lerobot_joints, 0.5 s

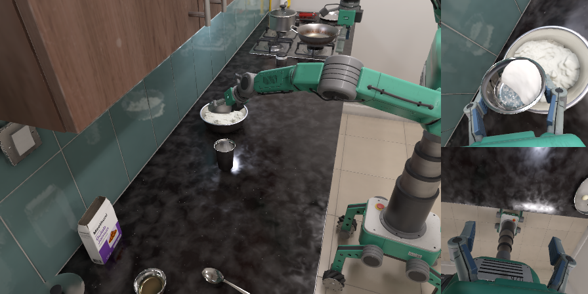R joints 162 -7 42 87 -7 -75 44, 401 6 1190, 0 0 -100, 0 -100 0, 116. L joints 115 21 39 69 105 21 3, 787 244 976, 69 -18 -70, -56 -75 -36, 88. Torso joints 281. Base. Camera 265 1263 1669, 37 -70 -61, -90 -43 -5
{"right_j1.pos": 162.0, "right_j2.pos": -6.7, "right_j3.pos": 42.1, "right_j4.pos": 87.3, "right_j5.pos": -7.5, "right_j6.pos": -74.9, "right_j7.pos": 43.9, "right_grip.pos": 100, "left_j1.pos": 115.3, "left_j2.pos": 21.4, "left_j3.pos": 38.7, "left_j4.pos": 69.3, "left_j5.pos": 104.8, "left_j6.pos": 21.4, "left_j7.pos": 2.7, "left_grip.pos": 76, "t1.pos": 280.6, "forward.pos": 0.0, "left.pos": 0.0, "turn_left.pos": 0.0}

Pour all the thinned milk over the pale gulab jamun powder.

{"right_j1.pos": 162.0, "right_j2.pos": -6.7, "right_j3.pos": 42.1, "right_j4.pos": 87.3, "right_j5.pos": -7.5, "right_j6.pos": -74.9, "right_j7.pos": 44.0, "right_grip.pos": 100, "left_j1.pos": 110.5, "left_j2.pos": 21.6, "left_j3.pos": 47.9, "left_j4.pos": 61.6, "left_j5.pos": 108.5, "left_j6.pos": 30.9, "left_j7.pos": -25.6, "left_grip.pos": 67, "t1.pos": 280.7, "forward.pos": 0.0, "left.pos": 0.1, "turn_left.pos": 0.0}
